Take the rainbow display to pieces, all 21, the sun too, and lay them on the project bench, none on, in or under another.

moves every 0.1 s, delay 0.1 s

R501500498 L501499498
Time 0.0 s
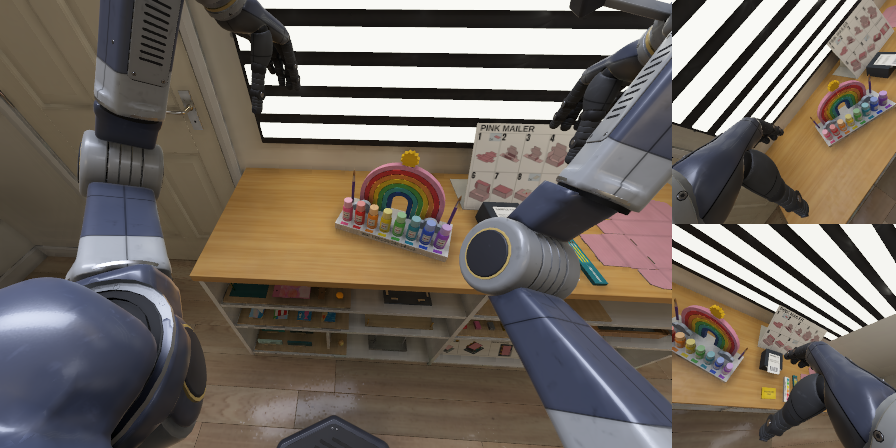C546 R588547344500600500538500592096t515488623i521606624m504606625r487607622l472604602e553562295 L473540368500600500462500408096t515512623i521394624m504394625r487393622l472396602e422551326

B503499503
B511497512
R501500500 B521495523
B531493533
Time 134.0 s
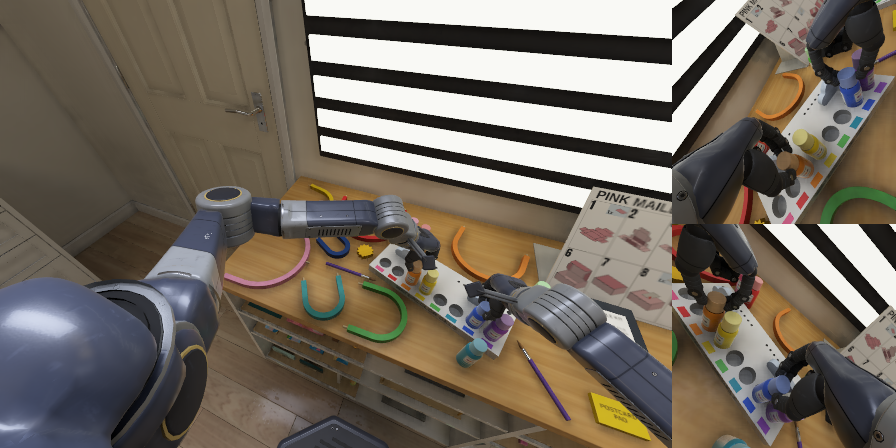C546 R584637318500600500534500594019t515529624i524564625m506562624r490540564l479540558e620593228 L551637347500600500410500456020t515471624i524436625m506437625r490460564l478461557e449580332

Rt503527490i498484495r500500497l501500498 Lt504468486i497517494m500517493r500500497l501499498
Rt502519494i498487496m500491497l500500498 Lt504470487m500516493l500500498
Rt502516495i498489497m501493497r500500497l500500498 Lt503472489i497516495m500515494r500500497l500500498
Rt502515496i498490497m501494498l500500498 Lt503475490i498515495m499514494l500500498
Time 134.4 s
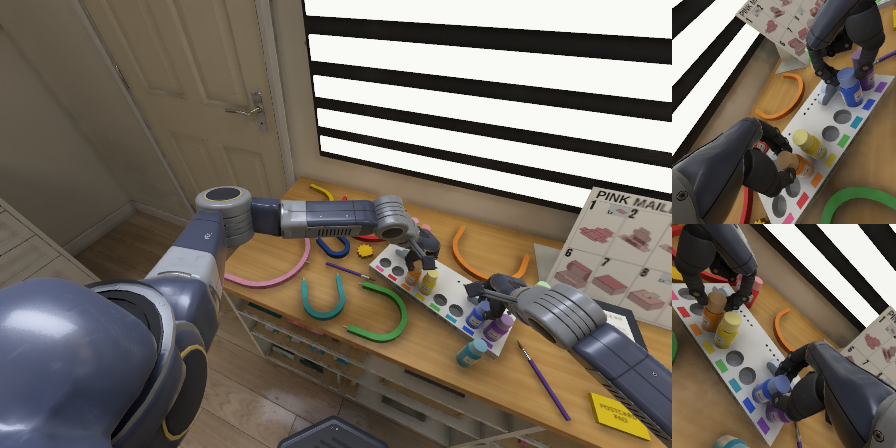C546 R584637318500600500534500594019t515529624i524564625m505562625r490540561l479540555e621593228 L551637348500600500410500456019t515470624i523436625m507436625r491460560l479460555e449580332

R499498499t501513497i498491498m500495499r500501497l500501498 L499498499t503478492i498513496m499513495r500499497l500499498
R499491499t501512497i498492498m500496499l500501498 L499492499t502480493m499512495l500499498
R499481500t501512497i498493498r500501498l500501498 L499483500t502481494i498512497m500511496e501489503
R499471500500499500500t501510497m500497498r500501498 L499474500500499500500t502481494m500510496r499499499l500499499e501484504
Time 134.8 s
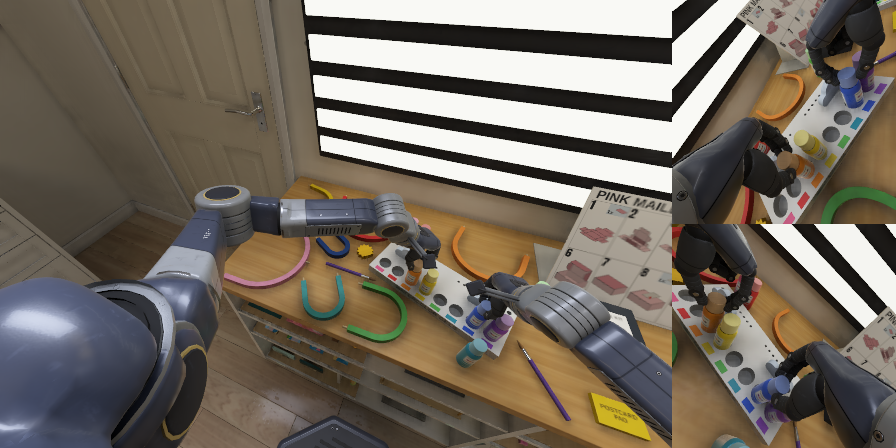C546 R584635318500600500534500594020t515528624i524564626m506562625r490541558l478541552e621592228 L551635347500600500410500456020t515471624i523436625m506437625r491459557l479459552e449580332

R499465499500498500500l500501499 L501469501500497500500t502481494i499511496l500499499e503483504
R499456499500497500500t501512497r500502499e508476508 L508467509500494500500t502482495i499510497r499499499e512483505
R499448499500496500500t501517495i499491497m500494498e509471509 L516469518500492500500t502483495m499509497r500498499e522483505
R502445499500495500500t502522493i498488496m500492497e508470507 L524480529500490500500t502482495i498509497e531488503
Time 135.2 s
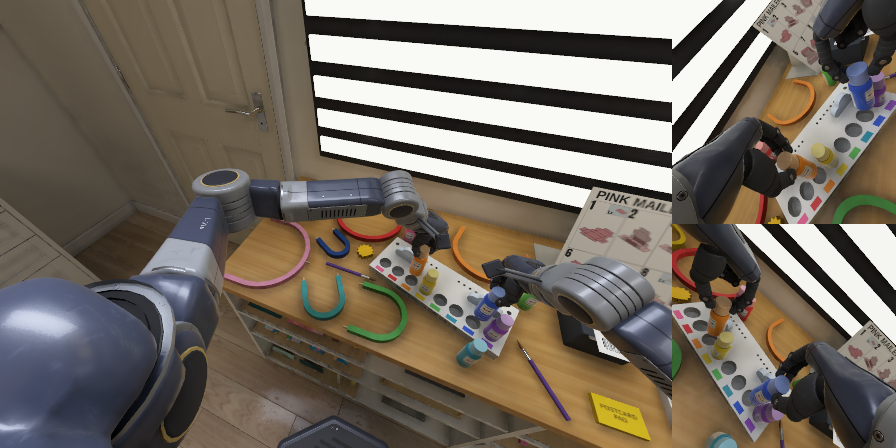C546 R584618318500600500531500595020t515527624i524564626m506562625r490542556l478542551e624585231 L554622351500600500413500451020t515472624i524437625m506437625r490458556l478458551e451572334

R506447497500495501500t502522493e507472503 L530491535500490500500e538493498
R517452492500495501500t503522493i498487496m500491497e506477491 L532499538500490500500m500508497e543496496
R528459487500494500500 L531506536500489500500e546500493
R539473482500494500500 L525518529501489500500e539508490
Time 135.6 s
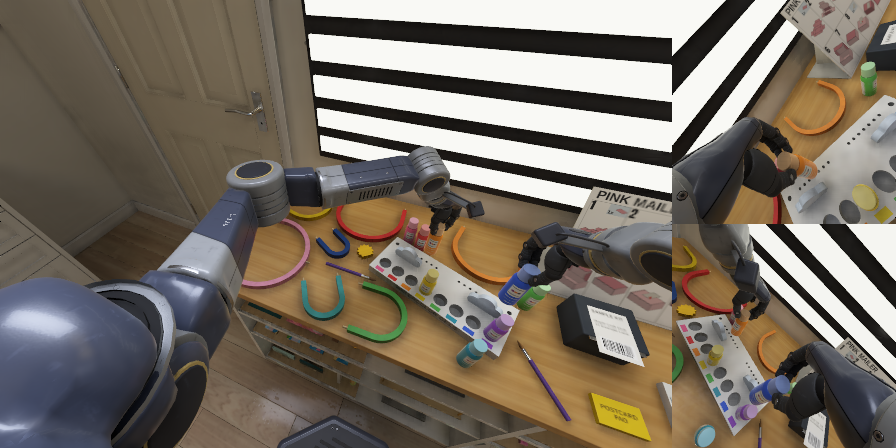C546 R590596316500600500523500597019t514528624i524563626m507562625r490543556l478542551e627572231 L567619366499600499421499438020t515472624i524436625m506437625r490457556l478458551e466568334

R546486479500495500500t502520494i498488496m499492497 L518530521501491499500e533513490
R548499479500495500500t502518495i498489497m499493497 L509535512501493499500
R546511481500494500500t502517495i498490497m500494497 L501532504501495499500
R538525483500494500500t502516496m500494498 L498527500501497500500
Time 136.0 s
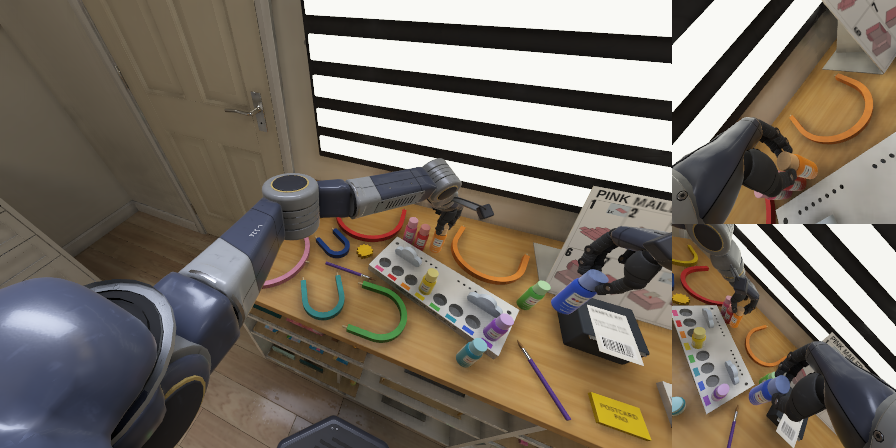C546 R610592308500600500515500599019t514528624i525563626m506562625r490543556l478542551e627573216 L573631374500600499430499429020t515472624i524436625m506437625r490457556l478458551e480572331

R529537486500494499500t502515496i498491497m500495498e489526478 L498520500501499500500t501486496i499507498m500506497
R518547491499495499500e488527483 L498511499t500495499i500502499m500502499
R509551496500495499500t502514496e486530489 L498504499t500501500i500499500m500499500
R502553498500495500500m500495498e485530492 Lt500502500i500498500m500498500
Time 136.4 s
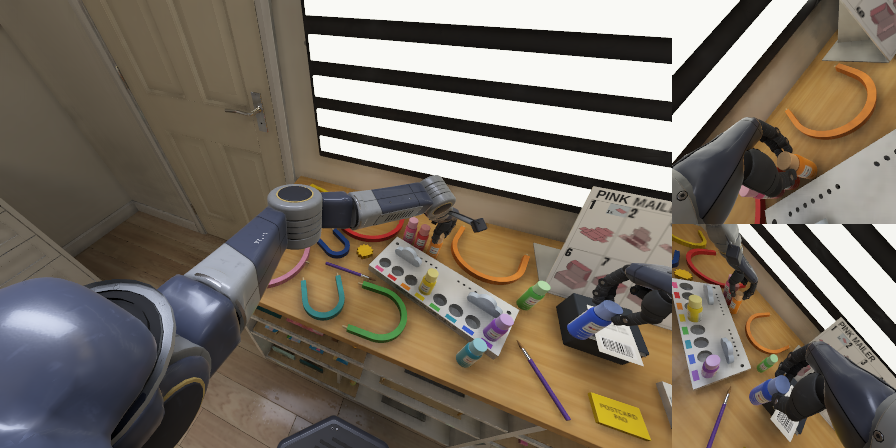C546 R621610304499600500507500600020t514528624i524563626m506562625r490543556l478542551e622585206 L573639374500600499431499428021t515472624i524436625m506436625r490457556l478458551e481577329

R499552499500496500500e485527494 Lt500503500i500497500m500497500
R499546499500497499500t502515496e487522496 Lt500504500i500496500m500496500
R499538499500497499500 Lt500506500i500494500m500493500r500502504l501502502
R499528499 Lt500503500r500501503l501503503
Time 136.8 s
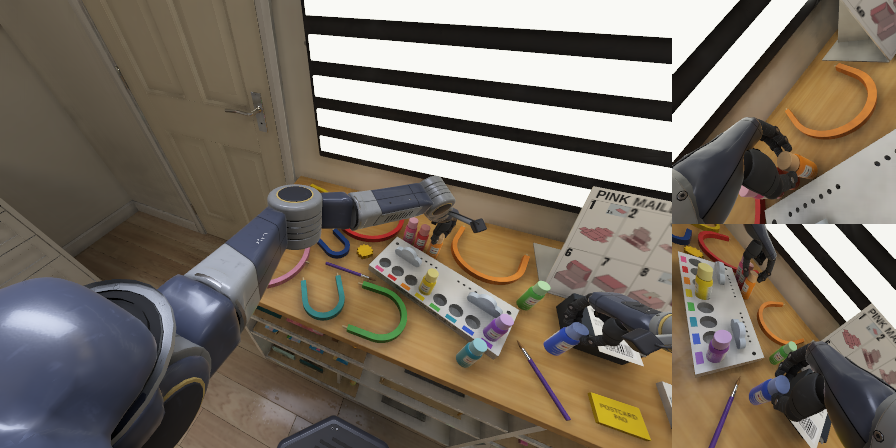C546 R622631304500600500500500600020t514528624i524563626m506562625r490543556l478542551e616597203 L573639374500600499431499428029t515476624i524432625m506432625r490457556l478458551e481577329

R498520499t502512497i498493498m500496499 Lr500502507l500501504
R498510500t501504499i499498499m500499499 Lr500500504l500501503
R499504500t500499500i500501500m500501500 Lr500500504
Rt500498500i500502500m500502500 Lr500500502l500500502
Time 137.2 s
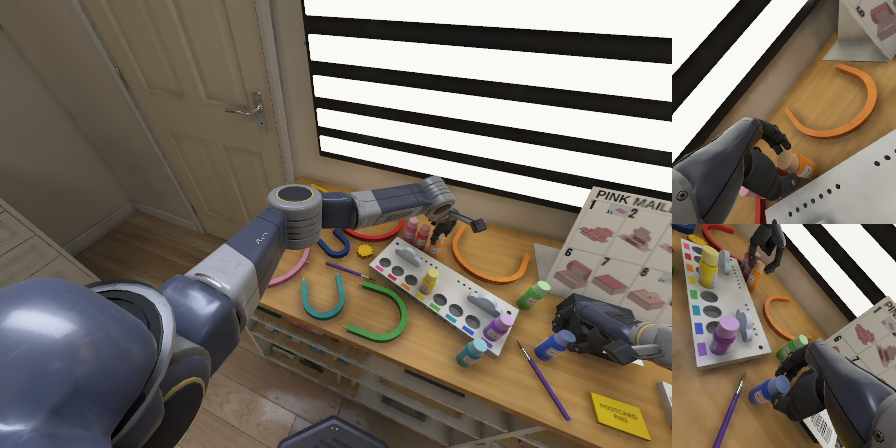C546 R622639304500600500499500600021t515527624i524564626m506562625r490543556l478542551e613602202 L573639374500600499431499428036t515479624i524428625m506428625r490459563l478461556e481577329

Rt500497500i500503500m500503500 Lr500500502l500500502
Rt500496500i500504500m500504500 Lr500500502
Rt500494500i500507500m500508500r500500503l500498504 Ll501500502
Rr500499504l500499503 Lr500501501
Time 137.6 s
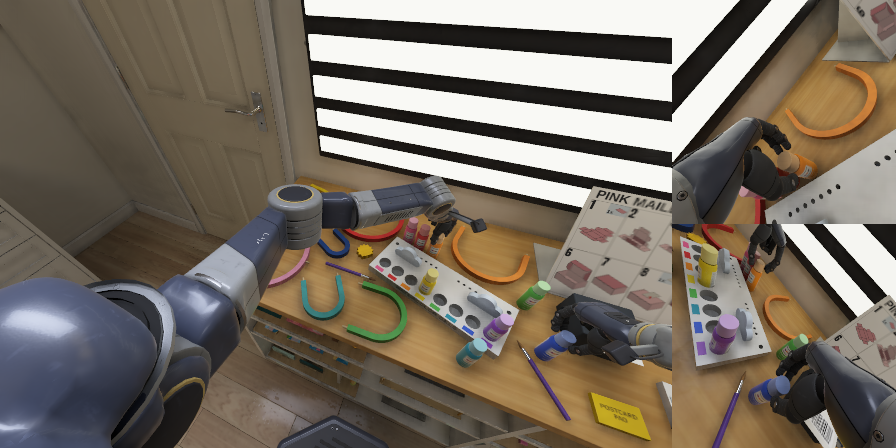C546 R622639304500600500499500600029t515523624i524568626m506566625r490543556l478542551e613602202 L573639374500600499431499428036t515479624i524428625m506428625r490459565l478461558e481577329

Rr500498507l501498505 Ll500500502
Rt500501500l501500503 L498499499l500500501
Rr499501503l500500503
Rr500500502l500500502
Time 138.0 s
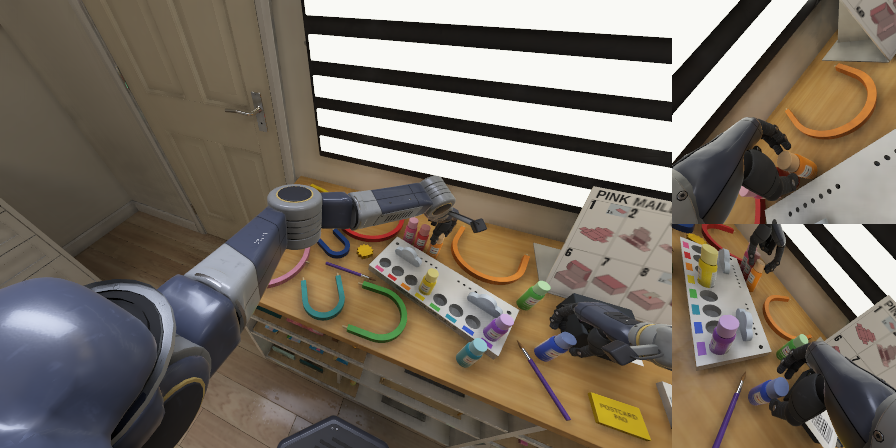C546 R622639304500600500499500600037t514520624i524573626m506572625r490541563l479540557e613602202 L573639374500600499431499428036t515479624i524428625m506428625r490460566l479461560e481577329

Ri500499500r500500502
Rl500500501
Rr500499501l501500501
R499494499t500497500i500503500m500503500r500499501 L498495499t500503500i500497500m500497500
R499487499 L498488499
R498478500500501500500i500504500m500504500 L499479500t500504500i500497500m500497500
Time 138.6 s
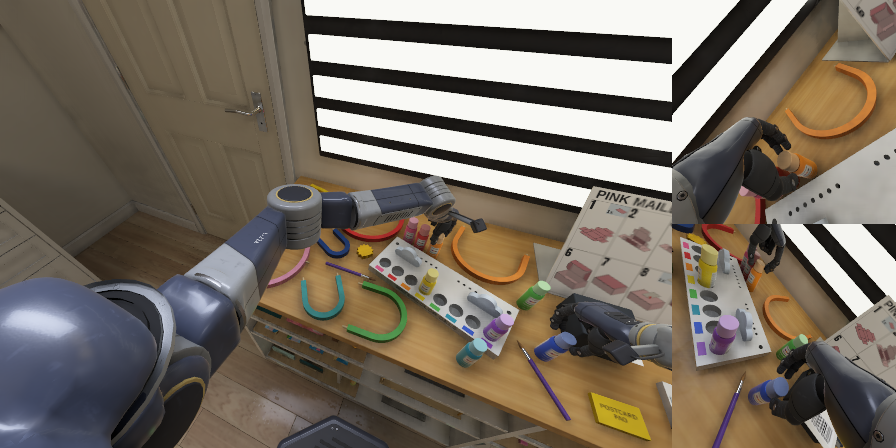C546 R622639304500600500500500600037t515520624i524573626m506573625r490540566l479540559e613601202 L573639374499600499431499428037t515479624i524427625m506427625r490460566l479461560e480577330

R498471500500503500500m500502500e510485503 L499473499500502500500
R489470502500506500500 L496471492500504500500
R472475506500509500500 L490472479500507500500e481487508
R458482511500512500500 L485477468500509499500e472491509
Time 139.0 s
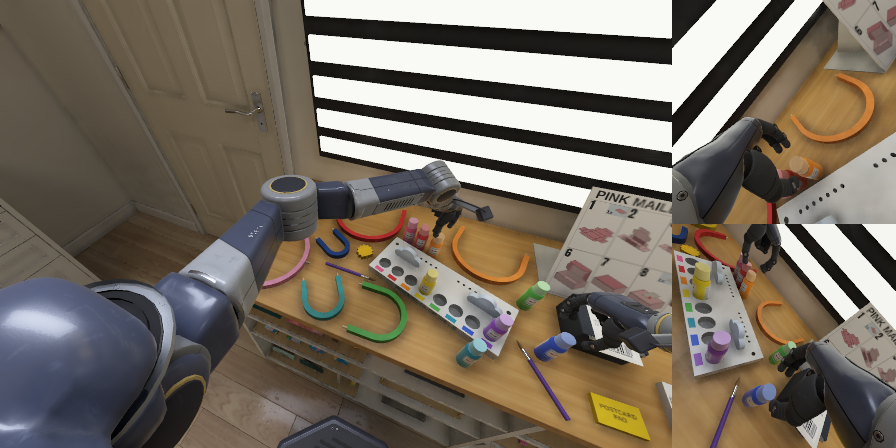C546 R620628304500600500504500600043t514518624i524576626m506576625r490540566l479539559e616597203 L572629373499600500429499430044t514483624i524424625m506424625r490460566l479461560e478572331

R451489513500513500500 L481486461500510500500e470496507
R451496512500512500500 L480493456500511500500e471500505
R454503511500512500500 L480496454499511500500e474499504
R466510508500511500500 L481502456499510500500
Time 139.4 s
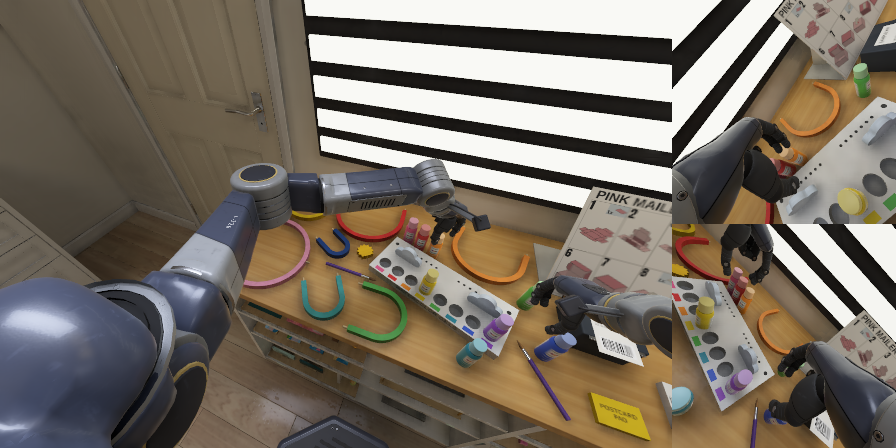C546 R601623309500600500522500598043t514518624i524576626m506576625r490540566l479539559e618597212 L566621357500600501419501441044t514483624i524424625m506424625r490460566l479461560e466570334

R483516504500508500500 L483510461499510500500
R495515501500504500500 L488517471499508500500
L495519486500506501500
R500501499 L498515496500504501500
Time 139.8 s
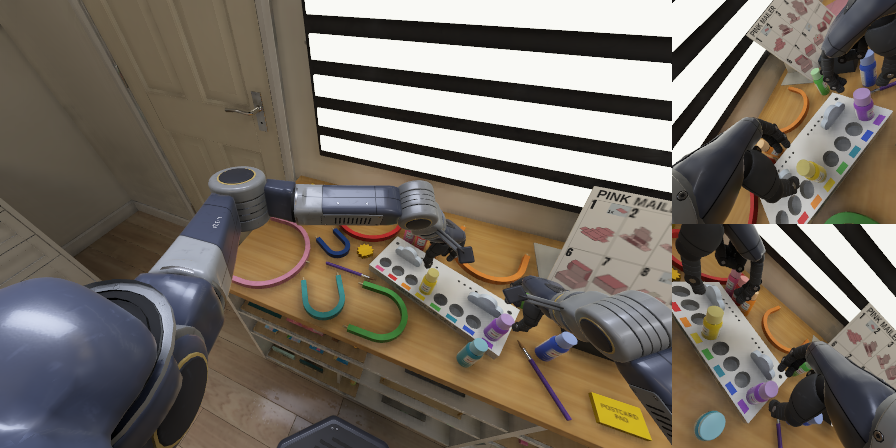C546 R592628311500600500534500594043t515518624i524576626m506576625r490540566l479539559e616601218 L560625341501600500412501453044t514483624i524424625m506424625r490460566l479461560e457572335

R500500499500500500500
hold
L499499499
hold
hold
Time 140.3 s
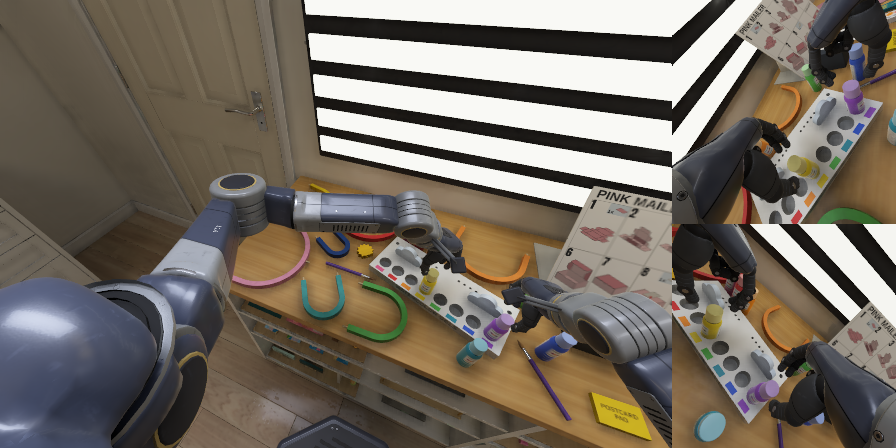C546 R592629311500600500534500594043t515518624i524576626m506576625r490540566l479539559e616601218 L559629340500600500410500456044t514483624i524424625m506424625r490460566l479461560e457574334

hold
L500500500
hold
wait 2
R499507499 L499507499
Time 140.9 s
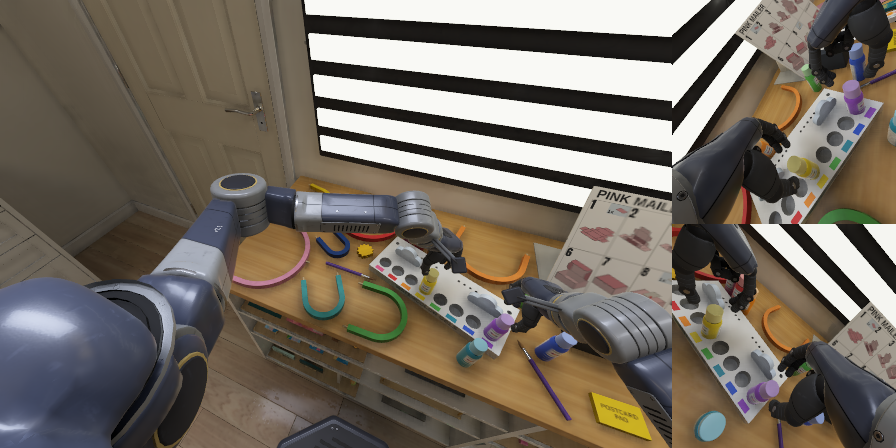C546 R592629311500600500534500594043t515518624i524576626m506576625r490540566l479539559e616601218 L560629340500600500410500456044t514483624i524424625m506424625r490460566l479461560e457574334

R499515500t500504500i500495500m500496500 L499515499t501495500i500505500m500505500e501507498
R499518500t500512500i500487500m500488500 L500518499t501487500i500512500m500512500e501507498
R499517499i500487500m500488500 L500516499i500512500m500512500e501507498
R499510499t500509500i499493500m500494500 L499510499t500497499i499502499m500502499
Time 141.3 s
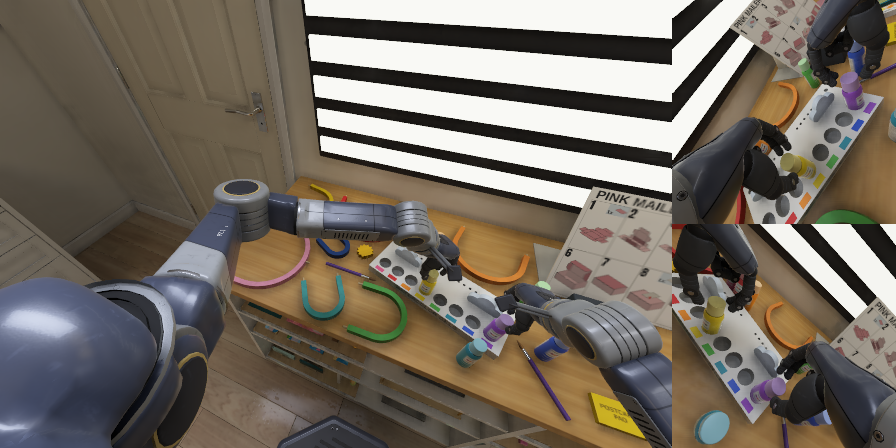C546 R592635311500600500534500594028t515525624i524568626m506568626r490540566l479539559e614604216 L560635340500600500410500456028t515475624i524432626m506432626r490460566l479461560e457577334

Rt501499500i499497499m500498500 Lt501486496i498507498m500507497r500500498l500500498
Rt502512496i499492497m500494497r500500499 Lt503471489i498514495m500513494r500500497
Rt503525491i498486495m499488495r500500497l500500497 Lt504464484i498520493m499519492r500500497l501500497
Rt504532487i498483494m499486493 Lt504465484r500500497
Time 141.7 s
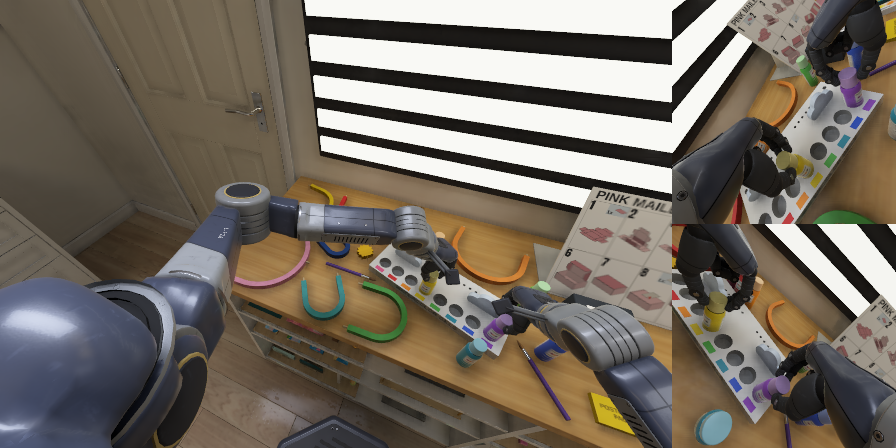C546 R592637311500600500534500594020t515528624i524564625m506563625r490540565l479539559e613605215 L560637340500600500410500456020t516470623i524436625m506435624r490460564l479461558e457579333

Ri497483494m499487494r500500497 Lt504465484i497519493m499518492r500500497l501499497
Rt503524492i497486496m500490496r500500497l501501498 Lt503468486i496517494m500517493r500500497
Rt502520494i497487497m500491497r500500497l501501498 Lt502476491i497513496m501513495r500500497l500500498
Rt502518494i498488496m500492497r500500497l500501498 Lt502480493i498511497m501511496r500499497l500500498
